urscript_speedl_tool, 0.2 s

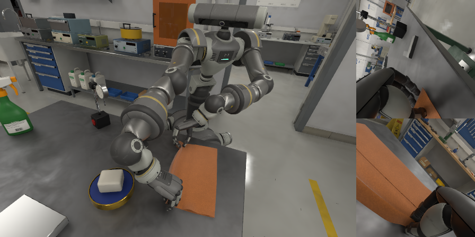R 3 439 276, 2 100 -1, 99 -2 -15, 0, tips 12 28 106, 16 40 105, 4 39 106, -11 38 102, -23 40 92. L 36 439 507, -12 91 -40, 99 6 -15, 15, tips 12 -26 104, 17 -61 106, 3 -46 106, -11 -42 103, -23 -50 92. Camera 453, 3 53 84, 100 -6 0

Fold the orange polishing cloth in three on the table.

speedl(in_tool([0.000, 0.000, 0.000, 0.00, 0.00, 0.00]), a=5) # right
rq_move(255) # right
set_thumb([0.000, 0.000, 0.000]) # right
set_index([0.000, 0.000, 0.000]) # right
set_middle([0.000, 0.000, 0.000]) # right
set_ring([0.000, 0.000, 0.000]) # right
set_little([0.000, 0.000, 0.000]) # right
speedl(in_tool([0.002, 0.011, -0.003, 0.00, 0.00, 0.00]), a=5) # left
rq_move(243) # left
set_thumb([0.001, -0.009, 0.000]) # left
set_index([0.000, 0.010, -0.003]) # left
set_middle([0.000, 0.017, -0.002]) # left
set_ring([0.000, 0.006, -0.002]) # left
set_little([-0.001, 0.015, 0.000]) # left
